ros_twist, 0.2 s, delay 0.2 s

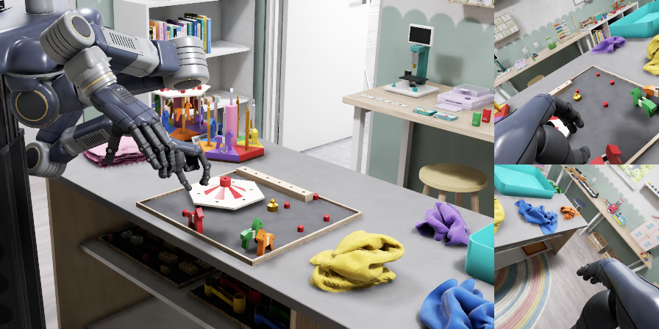R 297 -471 385, 2 0 -100, 94 -34 1, 96, tips 15 -12 123, 21 106 124, 4 106 125, -13 107 122, -28 104 102. L 342 77 127, 28 -12 -95, -82 -54 -17, 27, tips 15 -25 125, 23 -68 126, 6 -67 125, -10 -40 66, -22 -39 60. Base. Camera 502 -1612 816, -2 94 -35, 100 3 2

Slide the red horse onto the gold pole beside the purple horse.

right_twist: {linear: {x: 0.001, y: 0.002, z: 0.000}, angular: {x: 0.00, y: 0.00, z: 0.00}}
right_gripper: {position: 0.096}
right_thumb: {thumb_x: 0.000, thumb_y: 0.000, thumb_z: 0.000}
right_index: {index_x: 0.000, index_y: 0.000, index_z: 0.000}
right_middle: {middle_x: 0.000, middle_y: 0.000, middle_z: 0.000}
right_ring: {ring_x: 0.000, ring_y: 0.000, ring_z: 0.000}
right_little: {little_x: 0.000, little_y: 0.000, little_z: 0.000}
left_twist: {linear: {x: -0.003, y: -0.004, z: -0.026}, angular: {x: -0.02, y: 0.00, z: 0.01}}
left_gripper: {position: 0.027}
left_thumb: {thumb_x: 0.000, thumb_y: 0.000, thumb_z: 0.000}
left_index: {index_x: 0.000, index_y: 0.000, index_z: 0.000}
left_middle: {middle_x: 0.000, middle_y: 0.000, middle_z: 0.000}
left_ring: {ring_x: 0.000, ring_y: 0.000, ring_z: 0.000}
left_little: {little_x: 0.000, little_y: 0.000, little_z: 0.000}
cmd_vel: {linear: {x: 0.000, y: 0.000}, angular: {z: 0.00}}
